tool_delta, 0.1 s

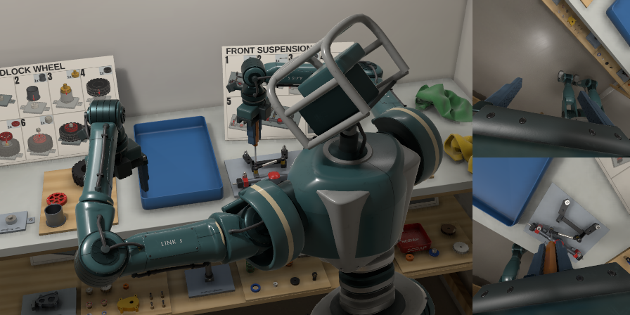R 15 1056 1580, 0 100 0, 52 0 85, 20. L -283 904 1138, 0 100 0, 79 0 62, 110. Base. Camera 1213, -2 58 81, 100 3 0

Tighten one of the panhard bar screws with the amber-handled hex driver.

R500501501500500554495 L500500500 B500500500
